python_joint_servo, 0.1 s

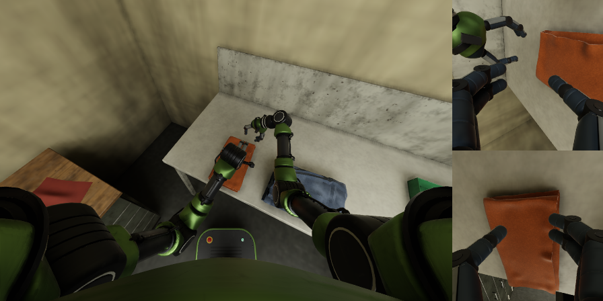R joints 5 24 81 50 -81 112, 671 -155 137, 15 22 -96, -40 -88 -26, 54, tips 0 -36 146, 12 35 147, -12 35 147. L joints -40 6 116 -7 -106 11, 519 -82 209, 77 -33 -55, -48 27 -83, 54, tips 0 36 145, 12 -35 147, -12 -35 146. Torso joints 690. Base. Head 0 57. Camera 104 -1 862, 54 0 -84, 0 -100 0
right.servo_j([0.083, 0.422, 1.405, 0.878, -1.414, 1.954])
right.gripper.move(0.054)
right.move_thumb(0.000, -0.036, 0.146)
right.move_index(0.012, 0.035, 0.147)
right.move_middle(-0.012, 0.035, 0.147)
left.servo_j([-0.692, 0.108, 2.020, -0.124, -1.857, 0.195])
left.gripper.move(0.054)
left.move_thumb(0.000, 0.036, 0.145)
left.move_index(0.012, -0.035, 0.147)
left.move_middle(-0.012, -0.035, 0.146)
torso.move(0.690)
base.move(0.000, 0.000, 0.000)
head.move(-0.001, 1.001)

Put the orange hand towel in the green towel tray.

right.servo_j([0.056, 0.427, 1.417, 0.833, -1.408, 2.003])
right.gripper.move(0.055)
left.servo_j([-0.662, 0.091, 2.048, -0.164, -1.855, -0.046])
head.move(0.002, 1.001)
